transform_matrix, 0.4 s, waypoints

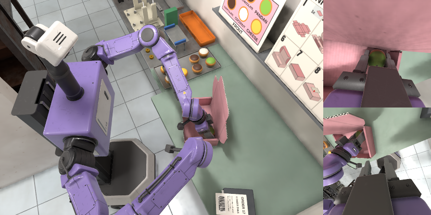R 493 -195 181, 7 37 -92, 3 -93 -37, 40. L 577 -54 39, 44 -11 -89, 0 -99 12, 46. Base. Camera 424 -507 1018, -6 52 -85, 100 -2 -8
right matrix: 0.997 0.029 0.067 0.493 0.002 -0.927 0.375 -0.195 0.073 -0.374 -0.925 0.181; gripper: 0.040
left matrix: 0.898 0.002 0.439 0.577 0.055 -0.993 -0.109 -0.054 0.436 0.122 -0.892 0.039; gripper: 0.046
base: 0.000 0.000 0.000

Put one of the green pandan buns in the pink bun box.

left matrix: 0.899 0.003 0.438 0.576 0.055 -0.993 -0.107 -0.056 0.434 0.120 -0.893 0.033; gripper: 0.060
